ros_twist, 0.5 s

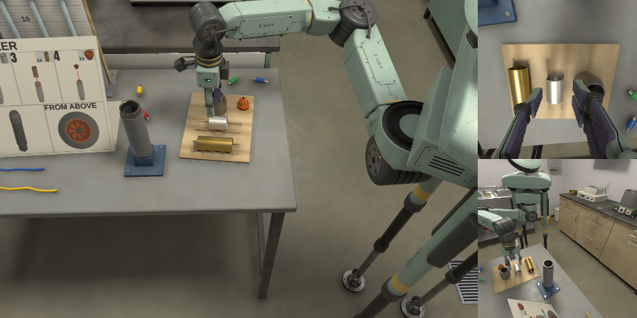R 702 -48 97, 0 0 -100, 35 -94 -1, 47. Base. Camera 327 598 859, 24 -54 -81, -90 -43 1

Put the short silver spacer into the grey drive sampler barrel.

twist: {linear: {x: -0.010, y: 0.001, z: -0.056}, angular: {x: 0.00, y: 0.00, z: 0.00}}
gripper: {position: 0.047}
cmd_vel: {linear: {x: 0.000, y: 0.000}, angular: {z: 0.000}}
